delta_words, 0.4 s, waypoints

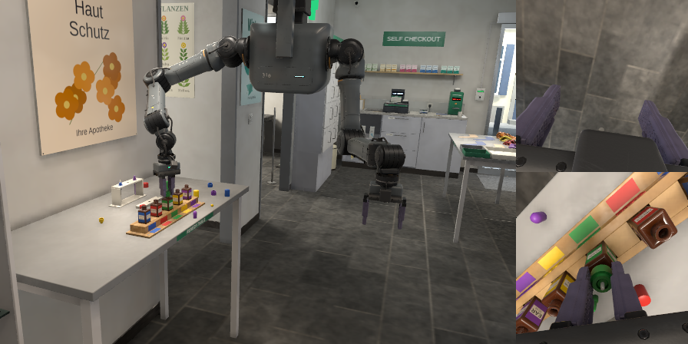R -345 488 1588, 0 100 0, -76 0 -65, 24. L 399 448 1217, 0 100 0, -96 0 29, 94. Base. Camera 1473, 1 24 97, 100 -3 0

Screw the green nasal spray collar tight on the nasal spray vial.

R right 1 cw 53 close 24 L right 0 B500500500
